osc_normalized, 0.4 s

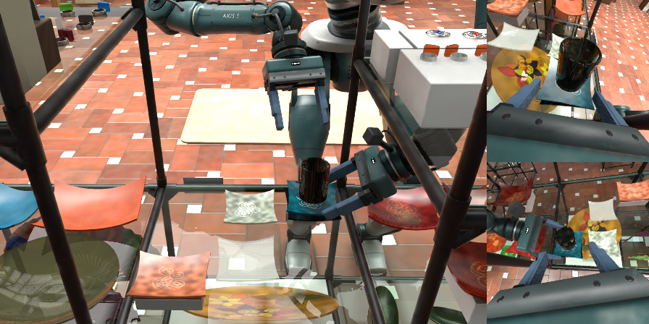R 367 -197 160, 66 15 -74, 23 -97 0, 77. L 434 -144 34, -6 -81 -58, -100 8 0, 100. Camera 1114 -290 538, -85 -2 -53, -2 100 -1

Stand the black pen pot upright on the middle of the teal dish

[0.000, 0.000, 0.000, 0.000, 0.000, 0.000, -0.41, 0.000, 0.012, 0.006, 0.000, 0.000, 0.000, -1.00]
